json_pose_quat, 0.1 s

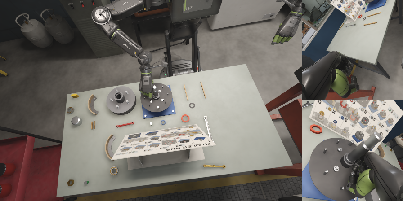R 468 -336 921, 1 3 -100, 98 -22 1, 4, tips 18 33 106, 18 61 108, 6 43 74, -10 40 65, -22 39 59. L 322 397 1016, 0 1 -100, -76 64 0, 8, tips 18 -31 106, 18 -63 108, 7 -43 74, -10 -40 66, -22 -39 60. Base. Camera 893 -297 1761, -41 -5 -91, 13 99 -11
{"right": {"position": [0.468, -0.336, 0.921], "rotation": [0.007, -0.782, -0.624, -0.012], "gripper": 0.004, "thumb": [0.018, 0.033, 0.106], "index": [0.018, 0.061, 0.108], "middle": [0.006, 0.043, 0.074], "ring": [-0.010, 0.040, 0.065], "little": [-0.022, 0.039, 0.059]}, "left": {"position": [0.322, 0.397, 1.016], "rotation": [0.002, -0.421, 0.907, 0.003], "gripper": 0.008, "thumb": [0.018, -0.031, 0.106], "index": [0.018, -0.063, 0.108], "middle": [0.007, -0.043, 0.074], "ring": [-0.010, -0.040, 0.066], "little": [-0.022, -0.039, 0.060]}, "base": [0.000, 0.000, 0.000]}

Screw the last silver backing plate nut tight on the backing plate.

{"right": {"rotation": [0.007, -0.799, -0.601, -0.015], "gripper": 0.000, "thumb": [0.019, 0.049, 0.097], "index": [0.021, 0.047, 0.099], "middle": [0.006, 0.043, 0.071], "ring": [-0.010, 0.041, 0.063], "little": [-0.021, 0.039, 0.057]}, "left": {"rotation": [0.001, -0.421, 0.907, 0.003], "gripper": 0.007, "index": [0.018, -0.063, 0.107], "little": [-0.021, -0.039, 0.059]}}
